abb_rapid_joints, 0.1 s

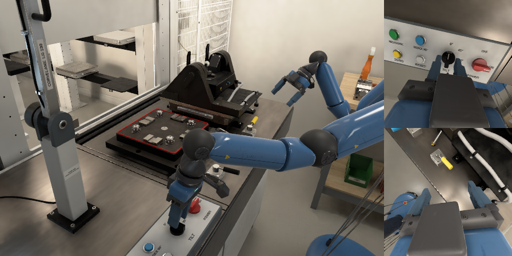R joints 2 19 127 31 -113 -43, 541 -123 152, 45 46 -76, 84 -51 19, 94. L joints 42 60 44 0 -92 -42, 595 682 83, 15 14 -98, 1 -99 -14, 33. Torso joints 649. Camera 312 1147 653, 42 -77 -49, -87 -49 4
T_ROB_R: MoveAbsJ [1.7,18.9,127.4,31.2,-112.8,-43.4], vmax, fine, tool0;
T_ROB_R: g_MoveTo 94.0;
T_ROB_L: MoveAbsJ [42.1,60.2,43.9,0.0,-92.4,-42.0], vmax, fine, tool0;
T_ROB_L: g_MoveTo 33.4;
Set_torso [648.6];

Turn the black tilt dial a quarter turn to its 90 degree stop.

T_ROB_L: MoveAbsJ [42.1,60.6,42.0,-0.3,-91.4,-42.0], vmax, fine, tool0;
